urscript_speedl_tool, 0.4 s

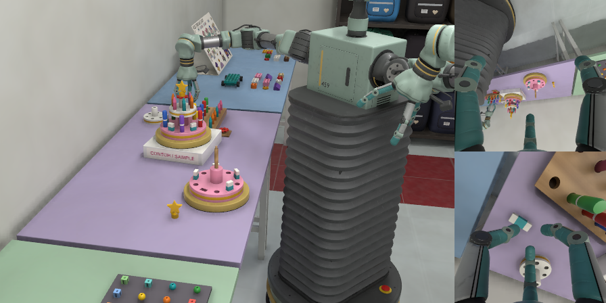R -169 756 2156, 1 100 0, -10 0 -99, 39, tips 0 -28 147, 24 14 147, -24 14 147. L 415 489 1224, -37 91 21, -4 21 -98, 142, tips 0 82 147, 71 -41 147, -71 -41 147. Base. Camera 831, 0 43 90, 100 -1 0

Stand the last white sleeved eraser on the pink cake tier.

speedl(in_tool([-0.014, -0.060, 0.047, 0.00, 0.01, 0.11]), a=5) # right
rq_move(184) # right
set_thumb([0.000, 0.000, 0.000]) # right
set_index([0.000, 0.000, 0.000]) # right
set_middle([0.000, 0.000, 0.000]) # right
speedl(in_tool([-0.001, -0.001, 0.000, 0.00, 0.00, 0.00]), a=5) # left
rq_move(0) # left
set_thumb([0.000, 0.000, 0.000]) # left
set_index([0.000, 0.000, 0.000]) # left
set_middle([0.000, 0.000, 0.000]) # left
set_base([0.000, 0.000, 0.000])
